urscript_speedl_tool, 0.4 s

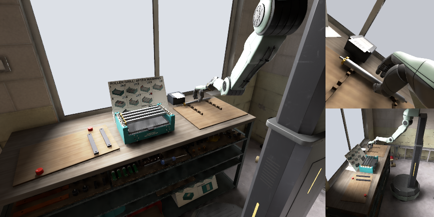R 292 580 1348, -11 97 22, -44 -24 87, 31, tips 20 31 148, 31 81 150, 8 81 150, -14 49 80. Base. Camera 633, 0 44 90, 100 1 0

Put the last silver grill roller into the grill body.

speedl(in_tool([-0.002, 0.001, 0.040, 0.00, 0.00, 0.00]), a=5)
rq_move(187)
set_thumb([0.000, 0.000, 0.000])
set_index([0.000, 0.000, 0.000])
set_middle([0.000, 0.000, 0.000])
set_ring([0.000, 0.000, 0.000])
set_base([0.000, 0.000, 0.000])
